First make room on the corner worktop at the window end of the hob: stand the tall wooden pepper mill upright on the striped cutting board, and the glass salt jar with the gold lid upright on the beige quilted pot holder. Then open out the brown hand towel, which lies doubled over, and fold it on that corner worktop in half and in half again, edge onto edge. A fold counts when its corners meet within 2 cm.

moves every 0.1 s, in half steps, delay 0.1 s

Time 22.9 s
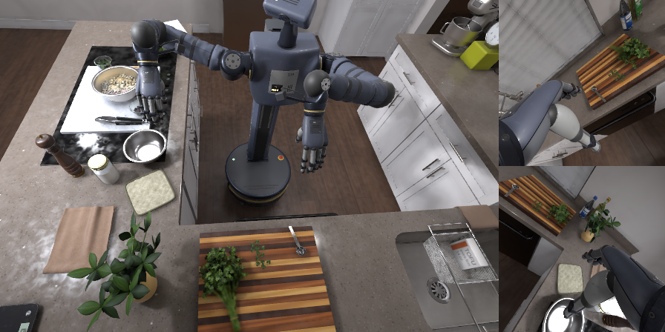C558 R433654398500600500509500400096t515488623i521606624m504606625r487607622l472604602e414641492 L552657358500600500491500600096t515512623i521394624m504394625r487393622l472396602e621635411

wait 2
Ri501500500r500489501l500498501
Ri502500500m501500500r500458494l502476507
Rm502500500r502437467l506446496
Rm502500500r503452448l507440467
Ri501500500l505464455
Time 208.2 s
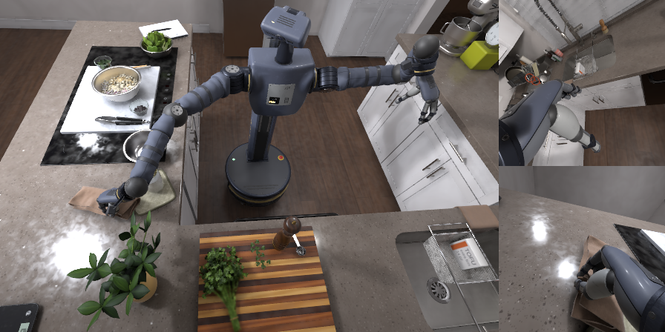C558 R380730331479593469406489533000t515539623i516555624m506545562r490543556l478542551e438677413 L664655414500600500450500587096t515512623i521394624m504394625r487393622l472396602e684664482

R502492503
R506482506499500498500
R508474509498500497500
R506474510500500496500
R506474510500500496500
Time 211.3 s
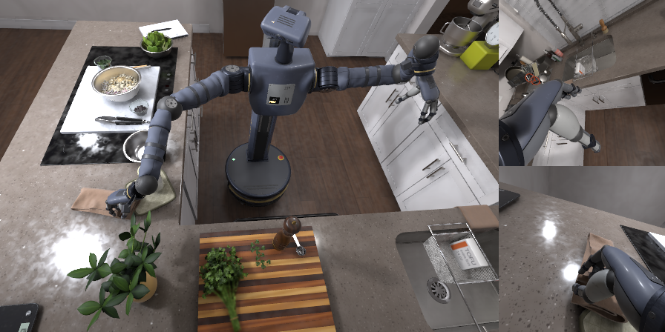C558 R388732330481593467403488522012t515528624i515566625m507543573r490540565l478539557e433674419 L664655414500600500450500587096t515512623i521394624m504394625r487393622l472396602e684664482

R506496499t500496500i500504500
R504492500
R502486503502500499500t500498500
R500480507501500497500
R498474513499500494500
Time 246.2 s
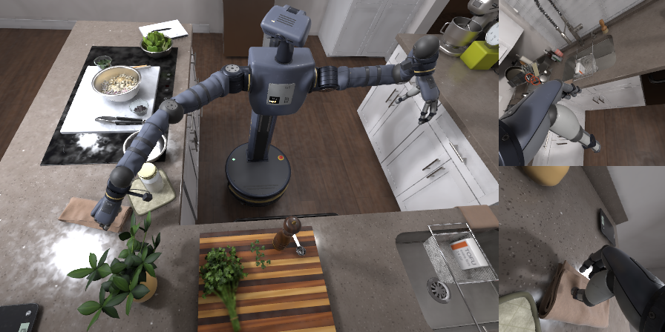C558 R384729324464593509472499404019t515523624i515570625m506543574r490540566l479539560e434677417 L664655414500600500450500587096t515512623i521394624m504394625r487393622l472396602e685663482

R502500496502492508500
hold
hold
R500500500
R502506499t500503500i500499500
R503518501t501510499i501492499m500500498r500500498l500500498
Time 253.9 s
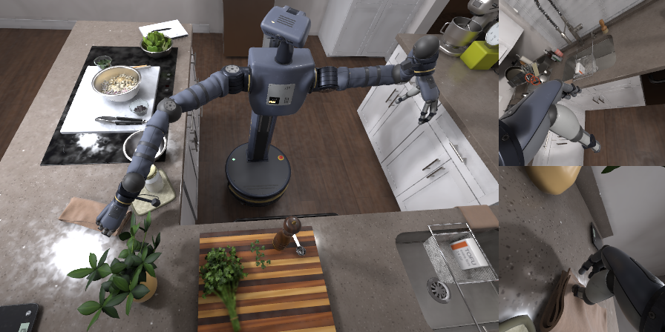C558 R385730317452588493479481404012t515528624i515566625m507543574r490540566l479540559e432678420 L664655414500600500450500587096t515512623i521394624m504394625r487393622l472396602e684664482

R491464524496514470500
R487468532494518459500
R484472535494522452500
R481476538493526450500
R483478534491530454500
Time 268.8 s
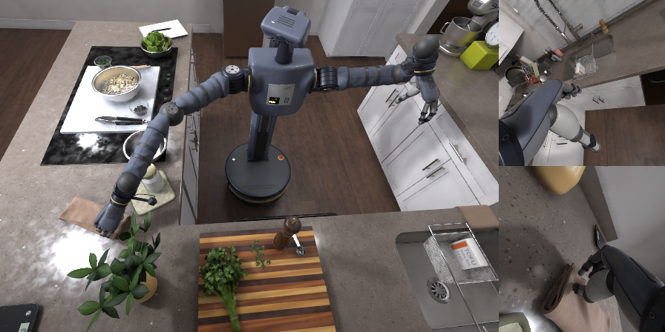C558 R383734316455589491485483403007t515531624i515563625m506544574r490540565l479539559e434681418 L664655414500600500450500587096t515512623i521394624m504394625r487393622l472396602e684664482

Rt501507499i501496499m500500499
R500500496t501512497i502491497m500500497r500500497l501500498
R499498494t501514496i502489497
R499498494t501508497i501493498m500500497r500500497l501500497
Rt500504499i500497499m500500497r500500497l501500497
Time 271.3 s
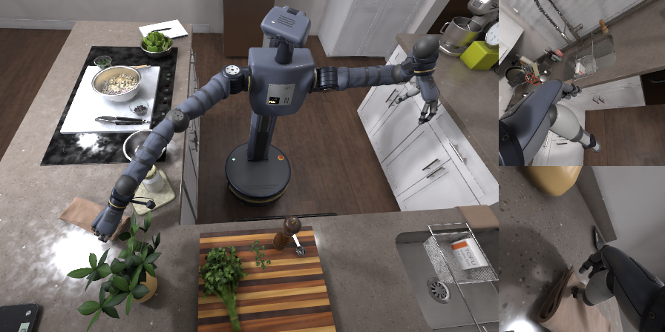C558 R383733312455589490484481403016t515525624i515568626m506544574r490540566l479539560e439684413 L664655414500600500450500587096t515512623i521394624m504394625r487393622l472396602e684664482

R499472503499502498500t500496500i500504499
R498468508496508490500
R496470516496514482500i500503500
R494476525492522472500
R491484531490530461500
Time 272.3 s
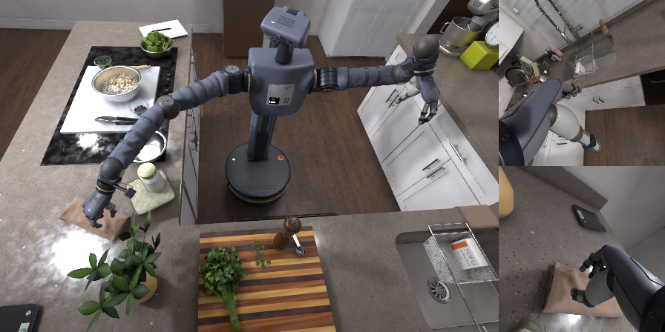C558 R381724323495599486439486422022t515521624i515572625m506544574r490540566l479539560e430676422 L664656414500600500450500587096t515512623i521394624m504394625r487393622l472396602e684664482

R491498512482552483500
R493500507482554485500
R494500506482554485500
R494502509483552487500
R494500509485546488500
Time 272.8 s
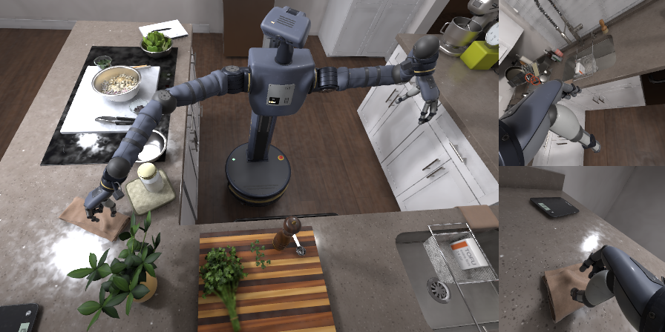C558 R379723325501595470408489462022t515521624i515572626m506544574r490540566l479539560e426674426 L664655414500600500450500587096t515512623i521394624m504394625r487393622l472396602e684664482

R494500506488538491500
R498500504491528494500e507494489
R501500502495516496500
R500498500
hold
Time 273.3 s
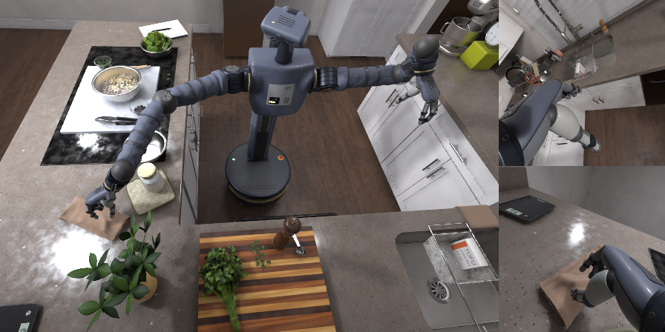C558 R378723326498592462401493488022t515521624i515572626m506544574r490540566l479539560e428672425 L664656414500600500450500587096t515512623i521394624m504394625r487393622l472396602e684664482

hold
R501478506502498499500t500496500i500504500
R503454512502494499500t500488500i500512500
R505430520503492498500t500480500i500520500
R506418525505490497500t500483500i500517500
R509412530504490495500e484466535
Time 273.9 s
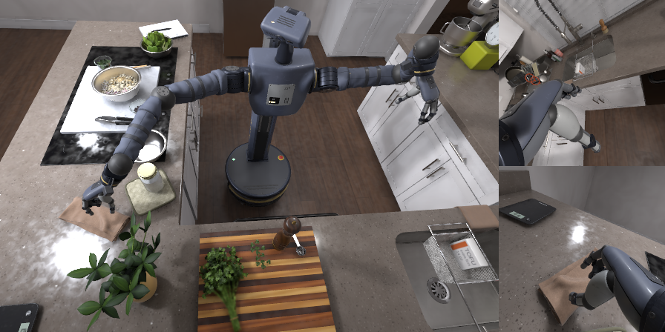C558 R379715329500593463401494485040t515509625i515585626m506544574r490540566l479539560e425669429 L664656414500600500450500587096t515512623i521394624m504394625r487393622l472396602e684664482

R514414534503488498500
R525418541503486498500
R532422548505486497500
R540428553505484497500
R544434557505484497500
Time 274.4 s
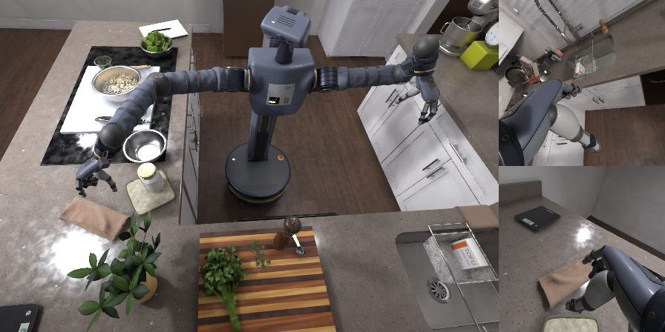C558 R385690340507594467404497472055t515499624i515594626m506544574r490540566l479539560e418663443 L664655414500600500450500587096t515512623i521394624m504394625r487393622l472396602e684664482

R546438556503484498500
R545442555503484498500
R538452547503486498500
R528464534503490498500
R516480518503494498500
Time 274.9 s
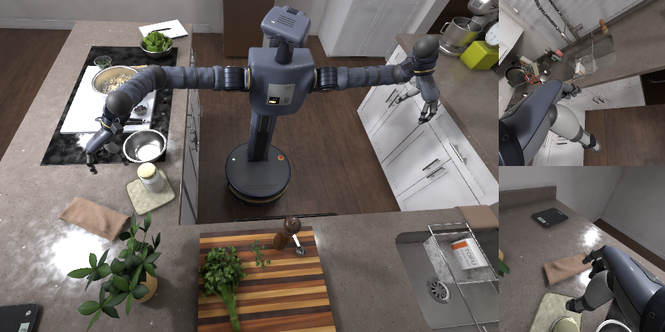C558 R396676353512595470408499460055t515499624i515594626m506544574r490540566l479539560e415664452 L664655414500600500450500587096t515512623i521394624m504394625r487393622l472396602e684664482

hold
hold
hold
hold
hold
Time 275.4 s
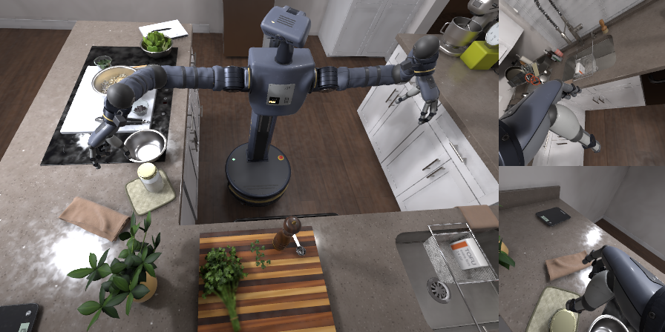C558 R398673356513595472409500458055t515499624i515594626m506544574r490540566l479539560e414664452 L664655414500600500450500587096t515512623i521394624m504394625r487393622l472396602e684664482

hold
hold
hold
hold
hold
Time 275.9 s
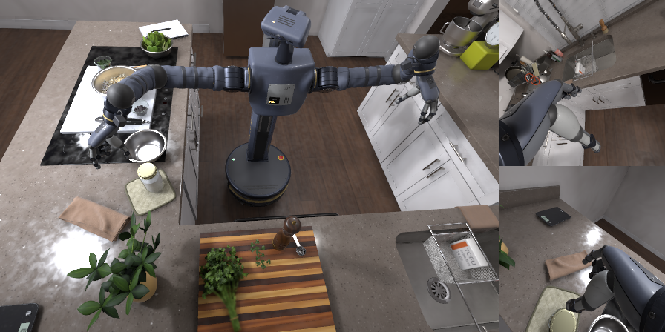C558 R398674356513595472409500458055t515499624i515594626m506544574r490540566l479539560e414664452 L664655414500600500450500587096t515512623i521394624m504394625r487393622l472396602e684664482

hold
hold
hold
hold
hold
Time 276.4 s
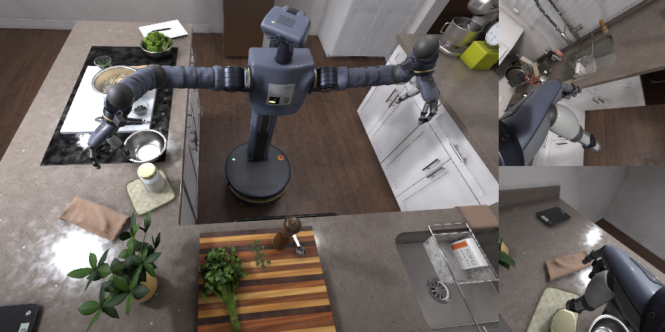C558 R398674356513595472409500458055t515499624i515594626m506544574r490540566l479539560e414664452 L664655414500600500450500587096t515512623i521394624m504394625r487393622l472396602e684664482

done
